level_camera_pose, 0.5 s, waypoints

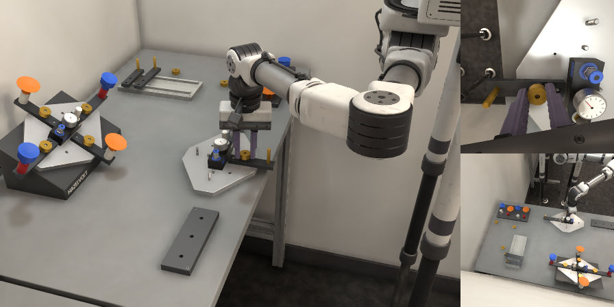R 29 669 994, 0 100 0, -100 0 4, 23. Base. Camera 1573, 0 56 83, 100 1 0
R507667498500600500400500504023 B500500500

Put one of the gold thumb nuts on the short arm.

R507667499501600500458500591000
